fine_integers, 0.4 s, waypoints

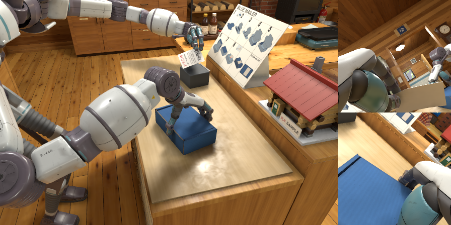R 742 -210 839, 2 1 -100, 87 50 2, 119, tips 22 -25 145, 30 132 152, 6 127 154. L 805 237 962, 14 -84 -52, -9 51 -86, 0, tips 22 -53 151, 30 -69 154, 6 -69 154. Base. Camera 675 -920 1388, -1 82 -57, 100 0 -1
74198,-21015,83879,15617,27090,243,11900,2220,-2473,14498,3001,13177,15183,566,12749,15445,80527,23704,96227,-2217,26614,-14990,0,2150,-5347,15141,2987,-6934,15368,630,-6906,15393,0,0,0

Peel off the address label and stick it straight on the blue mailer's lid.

74301,-23409,83797,14078,27972,236,11900,2024,-2173,14598,2991,12564,15353,563,12376,15473,80523,23707,96224,-2216,26617,-14987,0,2081,-6351,14743,2954,-6201,15106,655,-6424,15186,0,-8,1
